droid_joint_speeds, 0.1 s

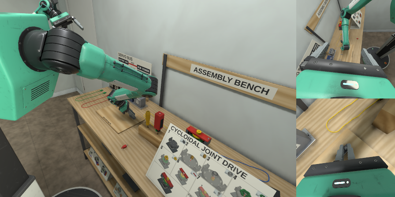R joints 51 38 -95 86 -149 91 142, 542 -348 45, 15 -62 -77, -97 -23 0, 12. L joints 68 24 -39 101 -70 88 -60, 525 6 602, -25 -78 -57, -77 51 -37, 110. Torso joints 893. Base. Camera -357 -576 721, 86 12 -50, 16 -99 4

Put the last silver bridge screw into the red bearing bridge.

[0.00, 0.00, 0.00, 0.00, 0.00, 0.00, 0.00, 1.00, 0.00, 0.00, 0.00, 0.00, 0.00, 0.00, 0.00, 0.00, 0.000, 0.000, 0.000, 0.00]
